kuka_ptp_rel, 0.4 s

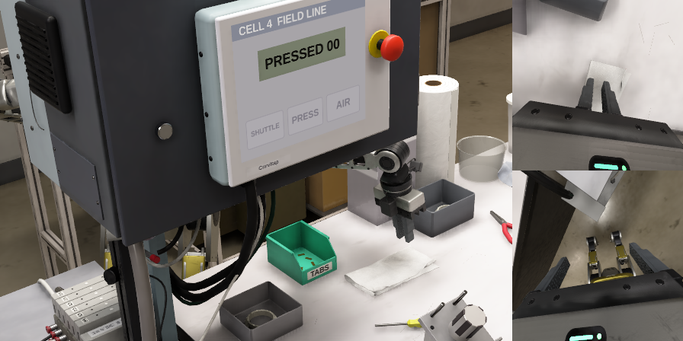R joints 117 13 -81 95 -62 101 -93, 341 11 217, 0 0 -100, 0 -100 0, 110. L joints 92 40 77 30 -88 -91 67, 366 718 62, -9 14 -99, 68 73 5, 16. Torso joints 387. Camera 2001 717 1033, -88 -18 -44, -17 98 -6

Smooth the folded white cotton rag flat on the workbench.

L: PTP_REL {A1 -5.88, A2 3.39, A3 1.09, A4 -4.95, A5 1.24, A6 3.65, A7 2.90}
